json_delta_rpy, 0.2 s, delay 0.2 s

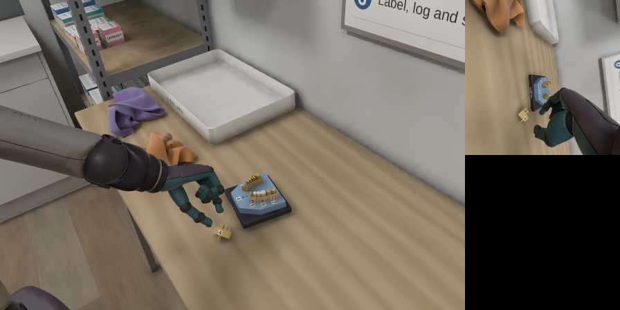R 441 68 71, 10 -53 -84, 98 20 -1, 12, tips 14 28 124, 16 66 126, 7 45 70, -10 40 64, -22 40 57. Camera 134 -365 604, 53 60 -60, 68 -72 -12

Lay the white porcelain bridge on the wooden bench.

{"arm": {"position": {"x": 26.7, "y": -5.2, "z": -0.2}, "rotation": {"roll": 1.2, "pitch": 0.6, "yaw": 7.5}, "middle": {"middle_x": 0.0, "middle_y": -0.2, "middle_z": 1.1}, "little": {"little_x": 0.4, "little_y": -0.2, "little_z": 1.0}}}
